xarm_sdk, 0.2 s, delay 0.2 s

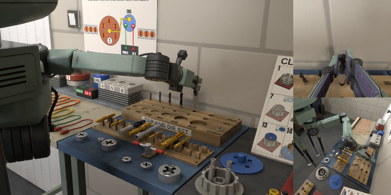R 877 -12 144, 93 1 -37, 1 -100 0, 13. Base. Camera -40 -521 416, 75 59 -30, 62 -78 1
arm.set_servo_cartesian([876.9, -11.9, 143.7, 180.0, -68.1, 0.6])
arm.set_gripper_position(90)
base.move(0.0, 0.0, 0.0)

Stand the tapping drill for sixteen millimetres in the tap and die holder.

arm.set_servo_cartesian([876.1, -12.5, 135.7, 179.9, -69.0, 0.8])
arm.set_gripper_position(0)
